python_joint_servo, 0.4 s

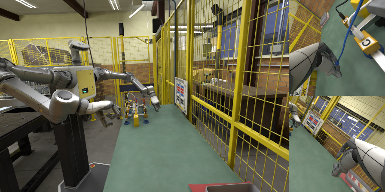R joints 50 105 -82 104 22 30 62, 580 -475 1112, 37 31 -88, 67 56 48, 12, tips 16 31 122, 18 71 123, 7 47 80, -11 44 71. L joints 50 69 -71 106 71 -31 -18, 651 302 900, 23 11 -97, -43 90 0, 1, tips 18 -38 122, 19 -63 124, 7 -49 68, -11 -47 60. Torso joints 789. Base. Camera 865 -1050 1369, -23 95 -22, 97 23 -4
right.servo_j([0.873, 1.833, -1.435, 1.815, 0.385, 0.515, 1.075])
right.gripper.move(0.012)
right.move_thumb(0.016, 0.031, 0.122)
right.move_index(0.018, 0.071, 0.123)
right.move_middle(0.007, 0.047, 0.080)
right.move_ring(-0.011, 0.044, 0.071)
left.servo_j([0.870, 1.207, -1.233, 1.848, 1.244, -0.538, -0.323])
left.gripper.move(0.001)
left.move_thumb(0.018, -0.038, 0.122)
left.move_index(0.019, -0.063, 0.124)
left.move_middle(0.007, -0.049, 0.068)
left.move_ring(-0.011, -0.047, 0.060)
torso.move(0.789)
base.move(0.000, 0.000, 0.000)

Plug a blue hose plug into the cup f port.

right.gripper.move(0.013)
right.move_ring(-0.011, 0.044, 0.072)
left.servo_j([0.886, 1.217, -1.236, 1.861, 1.261, -0.566, -0.319])
left.gripper.move(0.000)
left.move_thumb(0.018, -0.051, 0.117)
left.move_index(0.021, -0.050, 0.116)
left.move_middle(0.007, -0.048, 0.068)
